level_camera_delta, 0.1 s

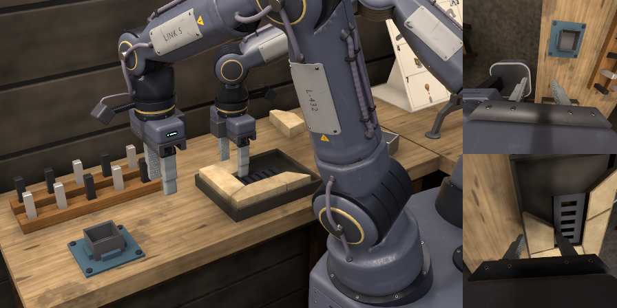R -14 598 1073, 0 100 -1, 51 0 -86, 65. L -130 481 816, 0 100 0, -52 0 85, 50. Base. Camera 644, -1 47 88, 100 3 0

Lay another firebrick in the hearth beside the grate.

R501495499 L500500500500500500500 B500500500
